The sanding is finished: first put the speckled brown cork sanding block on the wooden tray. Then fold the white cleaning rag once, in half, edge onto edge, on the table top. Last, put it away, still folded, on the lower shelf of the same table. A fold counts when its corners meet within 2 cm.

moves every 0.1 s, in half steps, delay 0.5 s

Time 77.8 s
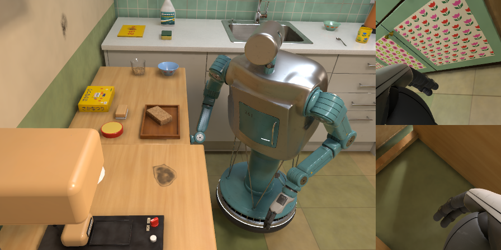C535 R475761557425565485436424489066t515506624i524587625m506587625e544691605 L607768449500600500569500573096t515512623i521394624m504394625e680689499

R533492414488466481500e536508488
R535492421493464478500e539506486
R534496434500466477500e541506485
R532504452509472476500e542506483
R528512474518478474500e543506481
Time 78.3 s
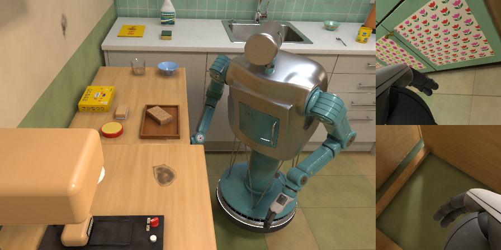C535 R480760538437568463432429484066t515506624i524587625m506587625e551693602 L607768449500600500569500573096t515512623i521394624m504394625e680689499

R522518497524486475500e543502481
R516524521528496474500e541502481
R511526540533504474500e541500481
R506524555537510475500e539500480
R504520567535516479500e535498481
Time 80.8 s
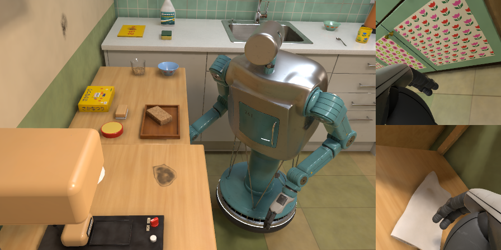C535 R491785543501600501407501463054t516512624i524582625m506582625e562700590 L607768449500600500569500573096t515512623i521394624m504394625e680689499

R500524500t500499500i500499500m500499500
R500524500
R500520500t500499500m500501500
R500512500
Ri500501500
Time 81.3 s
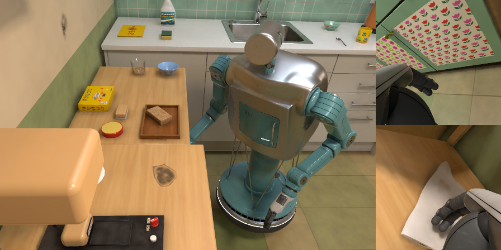C535 R489796541504600502407505463046t515517624i524577625m506577625e555703585 L607768449500600500569500573096t515512623i521394624m504394625e680689499

Ri500502500
hold
Ri500503501m501503501
Re503502492
Rm501504501e516506480
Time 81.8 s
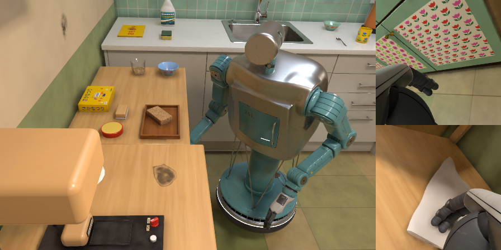C535 R489800540504600502407504463045t515516624i524576625m506576625e554705583 L607768449500600500569500573096t515512623i521394624m504394625e680689499

Re524510468
Ri500503500e525512465
Rm500504502e522510461
Ri500503500e521510459
Re520508456
R506506502i500503500e518506466
R518506509e515498493
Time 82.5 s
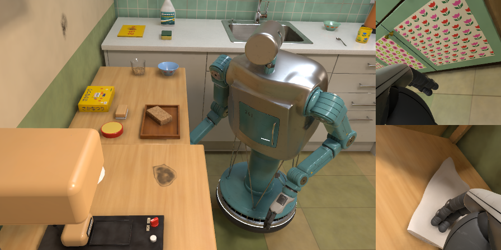C535 R489800541504600502407504463045t515516624i524576626m507577625e557706579 L607768449500600500569500573096t515512623i521394624m504394625e680689499

R531506513i500503501e516492514
R544508518e520488526
R550508520i500499500m500499500e523486530
R553508523i500497500m500497500e526484528
R549510522500500500500i500496500m500496500e525484524
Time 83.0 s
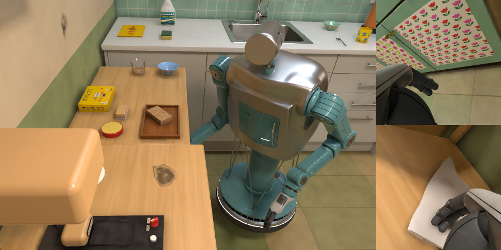C535 R489800541504600502407504463046t515516624i524578625m506577625e563707570 L607768449500600500569500573096t515512623i521394624m504394625e680689499

R541512517495500509500i500496500m500496500
R532514511492500516500i500496499m500496499
R529514513493500519500i500496499m500496499
R528514512493500519500i500496499m500496500
R526514511491500518500i500497500
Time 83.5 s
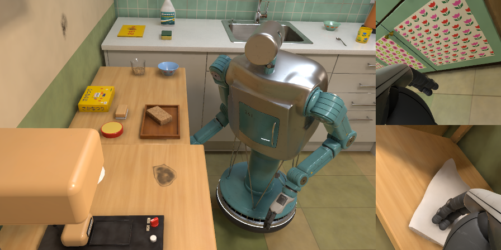C535 R499800545502600502407503463050t515516624i524581626m507581626e570703577 L607768449500600500569500573096t515512623i521394624m504394625e680689499

R524514511491500518500e499498504
R524514511493500519500m499497500e492502506
R522514510493500519500e483504505
R518514509493500521500m499496500e477508500
R516514508493500521500m500496500e470512494
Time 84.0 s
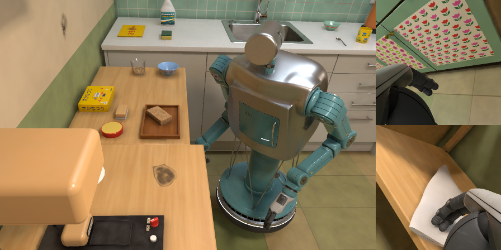C535 R505801547485599494408484464047t515516624i524577625m507578625e575702577 L607768449500600500569500573096t515512623i521394624m504394625e680689499

R512514508493500519500
R510514508493500519500i499497500
R509514505493500519500m500495499
R506512502495500515500i500498500m500497499
R502506501495500507500t500505500i500497500m500496499
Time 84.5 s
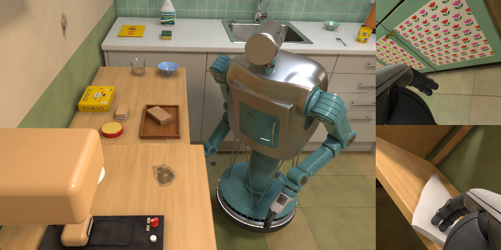C535 R509803548466593487414463466047t515516624i524578625m506579626e571703577 L607768449500600500569500573096t515512623i521394624m504394625e680689499

R500502500t500501500i500498500m500499500
R498502499501500498500t500504500i500495500
R496502499i500498500m500498500
R494500498t500501500i500498500
R494498498t500504500i500494500m500493500
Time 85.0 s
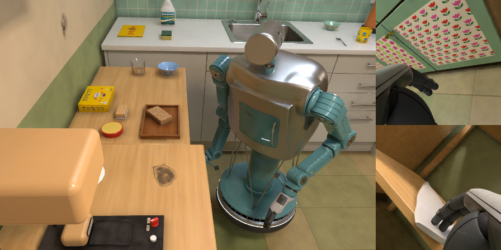C535 R510804549451585481421447468047t515516624i524578626m506578626e562707570 L607768449500600500569500573096t515512623i521394624m504394625e680689499

R496496499m500495500
R497492501t500504500i500494500m500492500
R499490502t500504500i500494500m500495500
R498490499t500504500i500493500m500495500
R498488499t500504500i500493500m500494500
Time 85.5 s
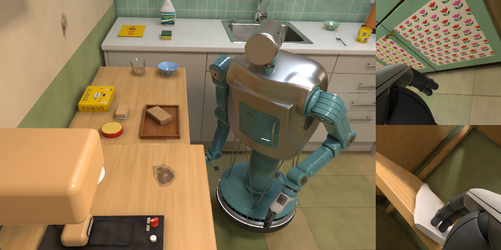C535 R509804549450584480422446469041t515520624i524576626m506577625e561708570 L607768449500600500569500573096t515512623i521394624m504394625e680689499

R498488499t499504500i500493500m500494500
R500488500t499504500m500494500
R496490499t500505500i500494500m500494500
R496492499t500505500m500494500
R496494499t500505500i500493500m500494500
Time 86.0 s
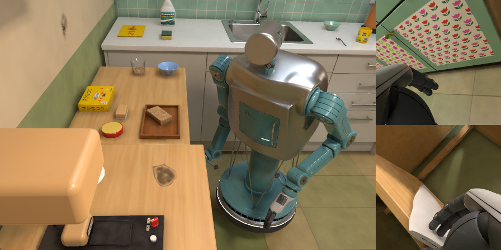C535 R508802548450585481421447469027t516525624i524567626m506568626e565706573 L607768449500600500569500573096t515512623i521394624m504394625e680689499

R496496499t500505500i500492499m500494500
R496498499t500506500i499491499m500494500
Rt500507499i499491498m500493499
Rt500503499i499494498m500493499
R500500500t500507498m500497498
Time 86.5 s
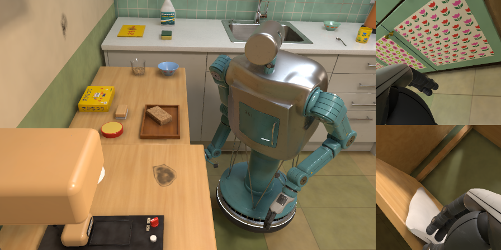C535 R508799548450585481421447469010t515532625i524558626m506558626e569704576 L607768449500600500569500573096t515512623i521394624m504394625e680689499

Rt500512497i497493498m500496497
Rt501516496i497492497m499495496
Rt501517495i497490496m499493496
Ri497490497
R500498500
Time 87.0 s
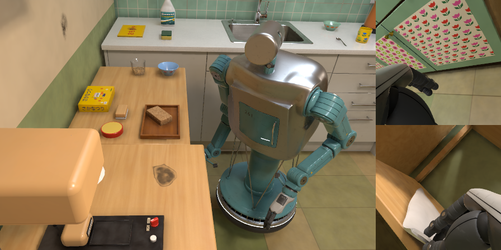C535 R507798548450585481421447469005t515531626i525552626m507552627e569704576 L607768449500600500569500573096t515512623i521394624m504394625e680689499

R496486499
R491472497
R484456492e530478530
R481444489e532474535
R481438489e531472532
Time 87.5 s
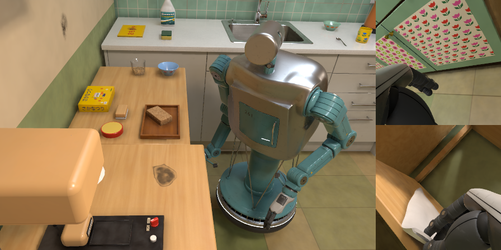C535 R507798548450585480421447469003t515534625i525553626m506553626e569704576 L607768449500600500569500573096t515512623i521394624m504394625e680689499

R481438489500498500500e525472530
R478436490e521474529
R478432490499496502500e520474528
R478428490499494502500e518474528
R478426490499494502500e519474524
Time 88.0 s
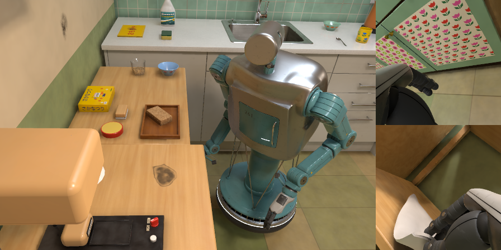C535 R504788546451585481421447469003t515534625i525552626m506552626e577698583 L607768449500600500569500573096t515512623i521394624m504394625e680689499

R478426490499494502500
R478426490
R478428490500496500500
R478428490500494500500
R478428490499494502500
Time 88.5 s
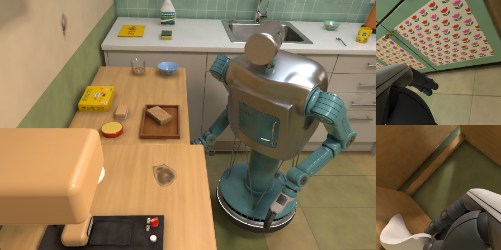C535 R498770543451585479422447466003t515534625i525552626m506552626e583691590 L607768449500600500569500573096t515512623i521394624m504394625e680689499

R480432491499494502500
R484446492
R487462495
R492480497
hold
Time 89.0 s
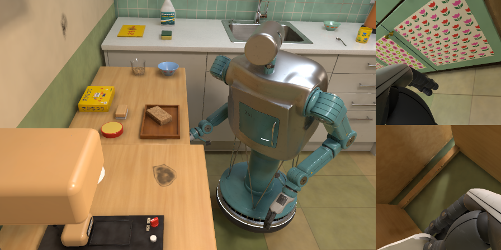C535 R493753541452585477424447463003t515534625i525552626m506552626e587687591 L607768449500600500569500573096t515512623i521394624m504394625e680689499

hold
hold
hold
R500500500500498500500
hold
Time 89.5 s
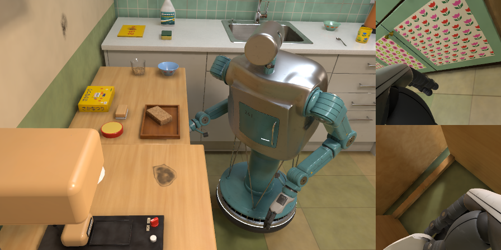C535 R489740539453585476425447461003t515534625i525552626m506552626e589686591 L607768449500600500569500573096t515512623i521394624m504394625e680689499

hold
hold
hold
hold
hold
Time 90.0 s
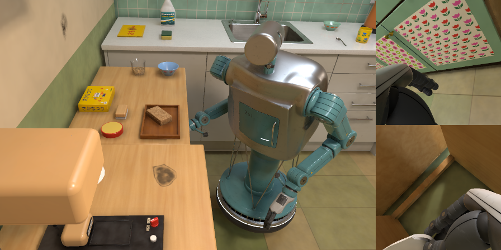C535 R489740539453585476425447460003t515534625i525552626m506552626e588686592 L607768449500600500569500573096t515512623i521394624m504394625e680689499

hold
hold
hold
hold
hold
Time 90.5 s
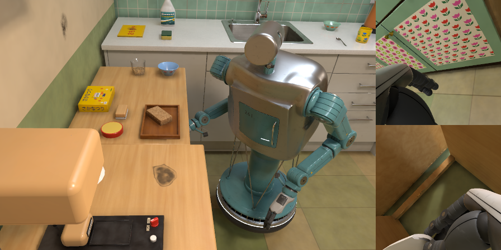C535 R489740539453585476425447460003t515534625i525552626m506552626e588686592 L607768449500600500569500573096t515512623i521394624m504394625e680689499

hold
hold
hold
hold
hold
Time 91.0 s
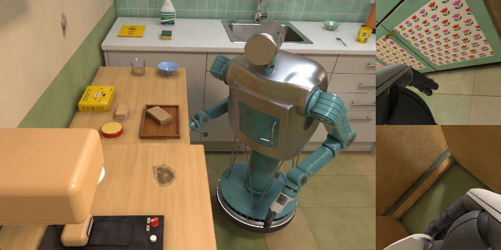C535 R489740539453585476425447460003t515534625i525552626m506552626e588686592 L607768449500600500569500573096t515512623i521394624m504394625e680689499

hold
hold
hold
hold
hold
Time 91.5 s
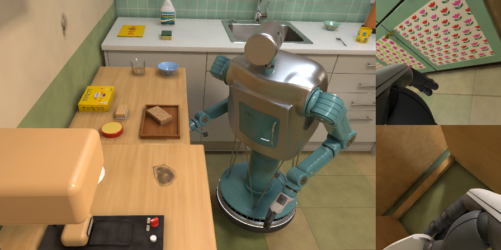C535 R489740539453585476425447460003t515534625i525552626m506552626e588686592 L607768449500600500569500573096t515512623i521394624m504394625e680689499

hold
hold
hold
hold
hold
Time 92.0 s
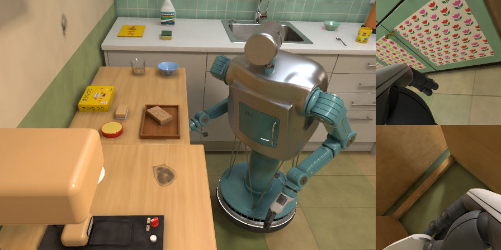C535 R489740539453585476425447460003t515534625i525552626m506552626e588686592 L607768449500600500569500573096t515512623i521394624m504394625e680689499

hold
hold
hold
hold
hold
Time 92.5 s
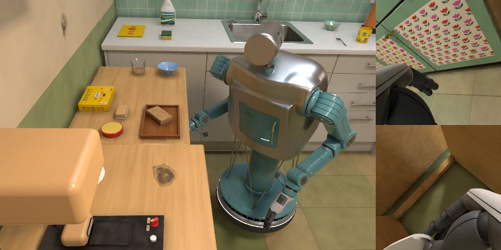C535 R489740539453585476425447460003t515534625i525552626m506552626e588686592 L607768449500600500569500573096t515512623i521394624m504394625e680689499

hold
hold
R486500493
R467500484497500501500
R445500476497500503500e458538487
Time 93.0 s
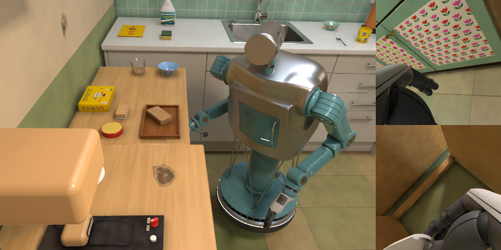C535 R489740539453585476425447460003t515534625i525552626m506552626e588686592 L607768449500600500569500573096t515512623i521394624m504394625e680689499

R432500471498500506500e445546482
R425500467497500508500e439548474
R423500466497500508500e439546469
R423500466498500506500e437542469
R425500467496500505500e434538470
R423500466496502505500e432532469
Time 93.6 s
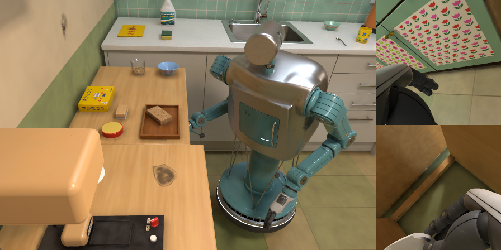C535 R481740535451583474426445461003t515534625i525552626m506552626e580693589 L607768449500600500569500573096t515512623i521394624m504394625e680689499

R423500466498502506500e431528469
R426500465498500506500e431522469
R425500467498500506500e431518469
R425500467497500508500e429514468
R427500467498500506500
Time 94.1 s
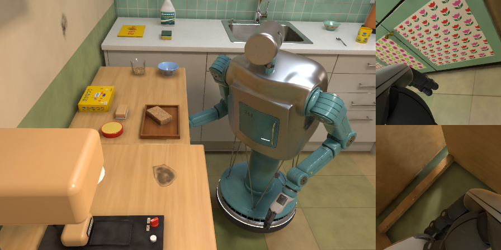C535 R460741526447580472429440463003t515534625i525552626m506552626e563704581 L607768449500600500569500573096t515512623i521394624m504394625e680689499

R437500473497500503500
R446500479497500503500
R452502481499500504500
R454502481
R461504484499500502500
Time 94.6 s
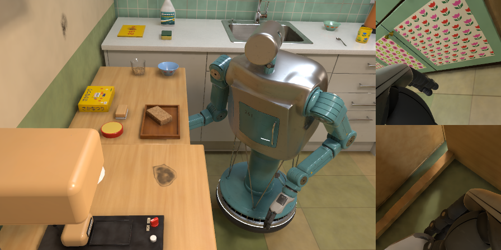C535 R440741517442576470433435464003t515535625i525552626m506552626e544708573 L607768449500600500569500573096t515512623i521394624m504394625e680689499

R471506487
R476506489
R480506491
R481506493
R481506493
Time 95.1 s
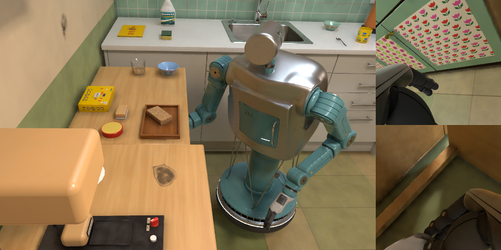C535 R426741512441574469434433465003t515535625i525552626m506552626e531708568 L607768449500600500569500573096t515512623i521394624m504394625e680689499

hold
R497502497
R500500500
hold
hold
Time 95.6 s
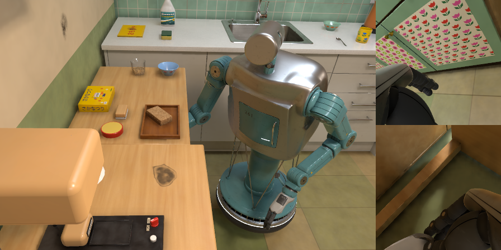C535 R420743509440574469434433465003t515535625i525552626m506552626e525706566 L607768449500600500569500573096t515512623i521394624m504394625e680689499

hold
R511502504
R521504507500498500500
R527506508
R529506508500498500500
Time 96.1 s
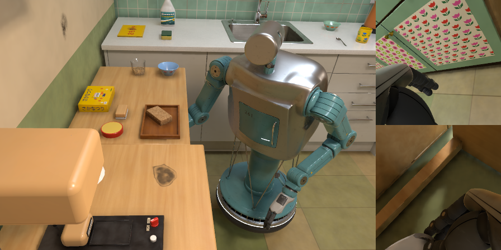C535 R419743509440574469434433465003t515535625i525552626m506552626e524706565 L607768449500600500569500573096t515512623i521394624m504394625e680689499

R535506510500498500500
R538508512500496500500
R544510514
R548512515501496498500
R550512516
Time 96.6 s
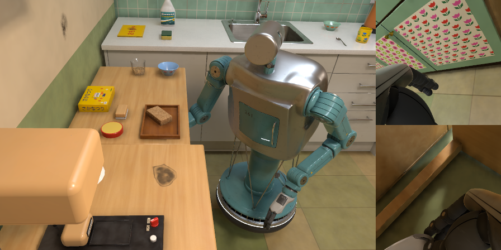C535 R422744510441574469435433465003t515535625i525552626m506552626e527707567 L607768449500600500569500573096t515512623i521394624m504394625e680689499

R550512516501498498500
R549516518
R550518520501500498500
R550522520
R548524519503502497500
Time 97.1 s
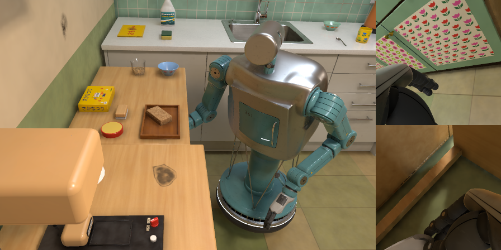C535 R434747514443575467435434463003t515535625i525552626m506552626e538707574 L607768449500600500569500573096t515512623i521394624m504394625e680689499

R546530519504504495500
R546534519504506495500
R547540517502508494500
R545542516503508492500
R543546517505508493500
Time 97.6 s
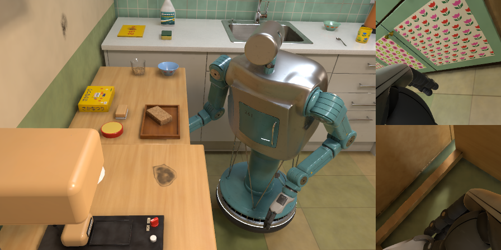C535 R448751518444576468434435462003t515535625i525552626m506552626e549707578 L607768449500600500569500573096t515512623i521394624m504394625e680689499

R541550517505508493500
R541552517503510492500
R539550516503510492500
R540550514505508493500
R538550514505508493500e510498495
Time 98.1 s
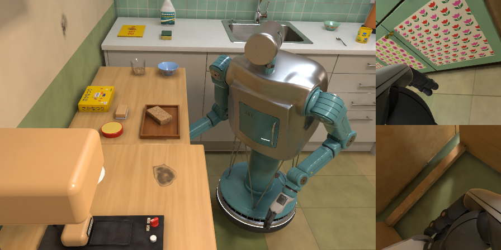C535 R459760523446580473429439464003t515534625i525552626m506552626e558706576 L607768449500600500569500573096t515512623i521394624m504394625e680689499

R538548514503508492500
R537548515503508492500
R538548514503508491500e499500502
R535546515503506491500
R536544517503506491500
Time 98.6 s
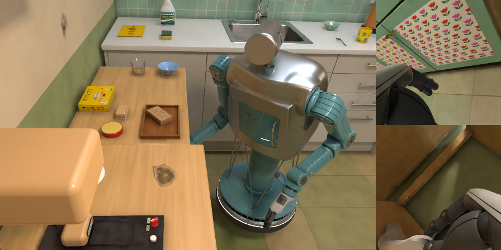C535 R471775528450584480422446469003t515534625i525552626m506552626e566706571 L607768449500600500569500573096t515512623i521394624m504394625e680689499

R538542514503508492500e498502499
R536538513503508492500e495500502
R531532513503506492500e498500499
R528524512e501500498
R522518510501502498500e500502500
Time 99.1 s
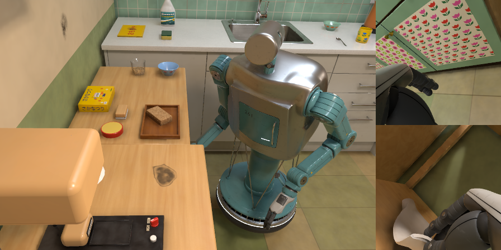C535 R480787532455588486416453473003t515534625i525552626m506552625e566706572 L607768449500600500569500573096t515512623i521394624m504394625e680689499

R512510507
R504504501
hold
R500502500
hold
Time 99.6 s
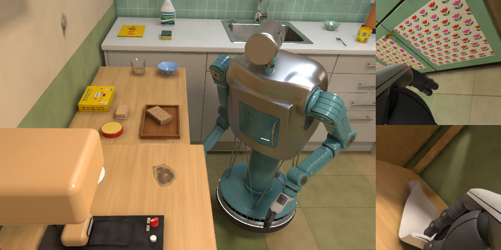C535 R489796535459590489413457476003t514534625i525552626m506552625e565706572 L607768449500600500569500573096t515512623i521394624m504394625e680689499

hold
Re485500518
Re473498528
Re468498531
Re466496528
R500502500e463496527
Re459496526
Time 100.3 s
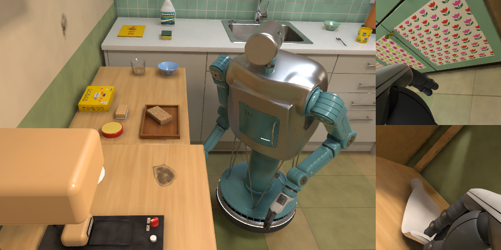C535 R490797536459590490413457477003t514534625i525552626m506552625e564706573 L607768449500600500569500573096t515512623i521394624m504394625e680689499

Re456496522
R501500498e453496519
Re452494517
Re451494512
Re449494507
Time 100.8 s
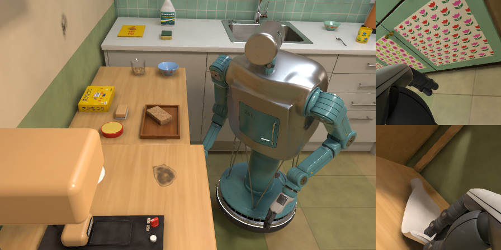C535 R490797536459590490413457477003t514534625i525552626m506552625e555705581 L607768449500600500569500573096t515512623i521394624m504394625e680689499

R494494498500498500500e459492509
R485482495499496502500e474492514
R472466488499496504500e480488520
R463452485498494506500
R457446483497492508500
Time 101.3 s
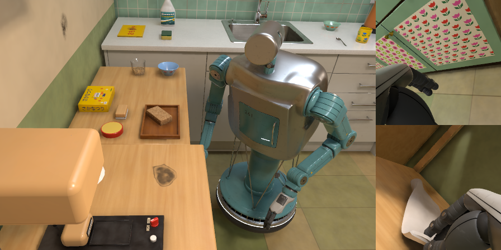C535 R490797536459590490413457477003t514534625i525552626m506552625e545704584 L607768449500600500569500573096t515512623i521394624m504394625e680689499

R457446483497490508500
R456446482497490508500
R454446481497492508500
R452450481495492507500
R450452480495492507500
